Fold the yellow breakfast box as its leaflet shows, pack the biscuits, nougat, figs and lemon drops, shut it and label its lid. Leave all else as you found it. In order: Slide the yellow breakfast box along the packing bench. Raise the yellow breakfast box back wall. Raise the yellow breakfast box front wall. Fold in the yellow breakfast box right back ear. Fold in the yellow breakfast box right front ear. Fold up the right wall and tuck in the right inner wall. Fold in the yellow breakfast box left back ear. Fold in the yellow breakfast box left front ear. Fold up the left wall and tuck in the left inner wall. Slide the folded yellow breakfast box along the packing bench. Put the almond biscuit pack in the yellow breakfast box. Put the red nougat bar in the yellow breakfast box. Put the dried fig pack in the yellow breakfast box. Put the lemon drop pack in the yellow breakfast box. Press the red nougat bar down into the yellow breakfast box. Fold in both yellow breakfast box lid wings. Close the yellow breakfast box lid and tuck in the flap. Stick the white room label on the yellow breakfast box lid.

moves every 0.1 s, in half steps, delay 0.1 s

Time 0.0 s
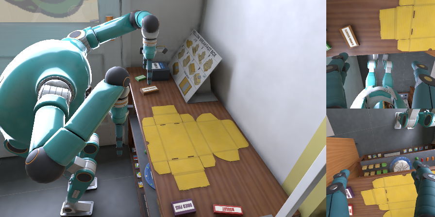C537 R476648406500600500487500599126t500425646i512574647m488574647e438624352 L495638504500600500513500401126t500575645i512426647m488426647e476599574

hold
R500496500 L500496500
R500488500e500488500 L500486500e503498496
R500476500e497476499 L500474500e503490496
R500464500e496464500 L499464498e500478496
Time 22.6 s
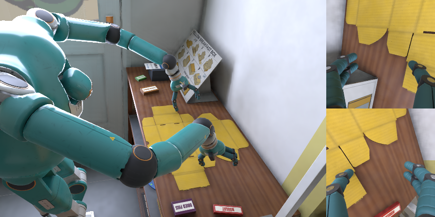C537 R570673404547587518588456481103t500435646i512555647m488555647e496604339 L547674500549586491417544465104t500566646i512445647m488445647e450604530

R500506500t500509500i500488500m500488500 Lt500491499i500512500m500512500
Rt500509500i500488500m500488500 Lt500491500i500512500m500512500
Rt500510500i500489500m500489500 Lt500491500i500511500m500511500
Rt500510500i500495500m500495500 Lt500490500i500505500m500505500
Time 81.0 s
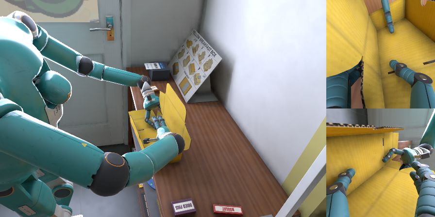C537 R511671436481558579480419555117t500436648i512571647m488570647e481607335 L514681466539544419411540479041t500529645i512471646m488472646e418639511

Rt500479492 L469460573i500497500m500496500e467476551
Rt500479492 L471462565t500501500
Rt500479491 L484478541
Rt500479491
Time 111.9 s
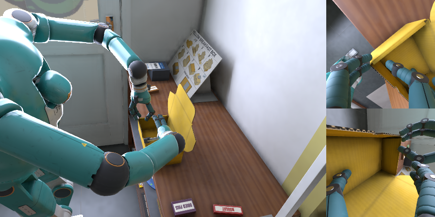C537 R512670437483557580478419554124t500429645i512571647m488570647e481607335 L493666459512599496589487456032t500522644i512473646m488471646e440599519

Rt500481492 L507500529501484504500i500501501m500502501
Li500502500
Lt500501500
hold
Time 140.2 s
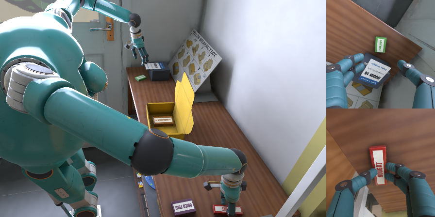C537 R572682363517599499503500600015t500484644i512518646m488515645e503589336 L481655573513598511434501575069t500544645i512458646m488458646e401576570

R501394504t500507497i500493497m500496498
R492402508t500506498i500494498m500497499e490442483
R473414524501498502500e486442482 Le504494499
R449432541500496502500t500506498
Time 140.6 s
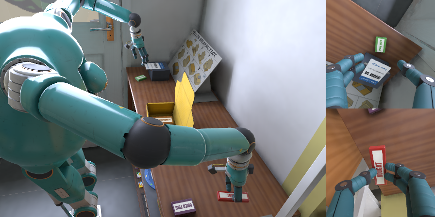C537 R572660365518598500503500600015t500484644i512517646m488514645e501577331 L481655573514598511434501575069t500544645i512458646m488458646e401576570

R430462553500494502500i500495498
R419484561500492500500t500505498
R417496562500492500500m500498500
R417498562500492502500i500496499
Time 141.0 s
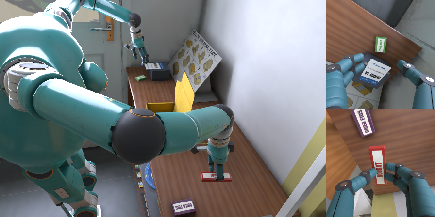C537 R556652377518598500498500600015t500484644i512517645m488514645e497569327 L481655573514598511434501575069t500544645i512458646m488458646e401575570

R416498564501492502500
R418498565502492500500m500499499e506488510
R417498562500492500500t500504498
R421496563500492502500i500496499
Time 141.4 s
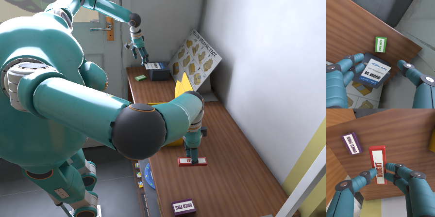C537 R538652391518598502492500600015t500484644i512517646m488514645e497567327 L481655573513598511434501575069t500544645i512458646m488458646e401575570

R426498566500492502500
R433502572502494500500t500505498
R450506587502496500500t500506498i500495498m500497499
R468508599500496502500i500494498e541510592
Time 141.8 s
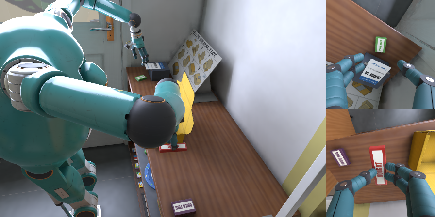C537 R522652407517598503487500599015t500484644i512517646m488515645e502567335 L481655573514598511434501575069t500544645i512458646m488458646e401575570

R481508604e537510602
R491506605e529512600
R496506602
R497506598 L500502500
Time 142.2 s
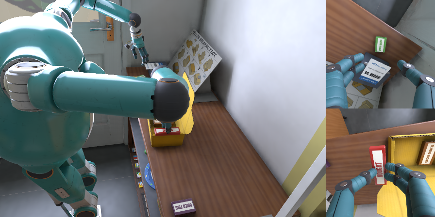C537 R519654430516599502485500599015t500484644i512517646m488514645e510570356 L481655573513598511434501575069t500544645i512458646m488458646e401575570

R497504596
R495504596t500505498m500498499
R492504599i500495498
R492508601e489512596
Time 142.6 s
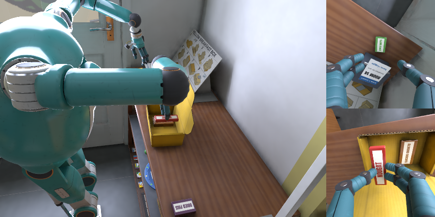C537 R518655452516599502486500599015t500484644i512517646m488514645e513574377 L481655573513598511434501575069t500544645i512458646m488458646e401575570

R492508601
R493508595t500506498
R496504559
R497500520m500497499
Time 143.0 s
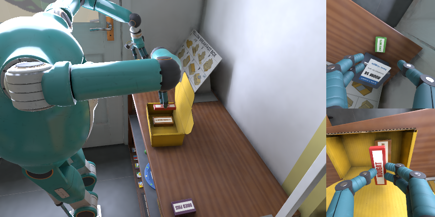C537 R516657473516599502486500599015t500484644i512517645m488515645e509578398 L481655573513598511434501575069t500544645i512458646m488458646e401575570

R500498500502500499500
R500500498
R502506499
R500538498i500495499
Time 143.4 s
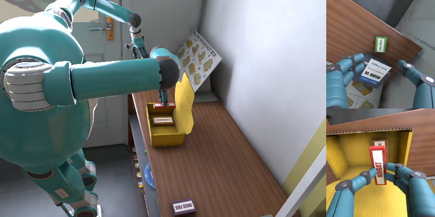C537 R516657473517599503486500599015t500484644i512517645m488514645e509578400 L481655573514598511434501575069t500544645i512458646m488458646e401575570

R499570498500500498500
R498574500t500505498
R499560504m500498500
R499548504e493524511
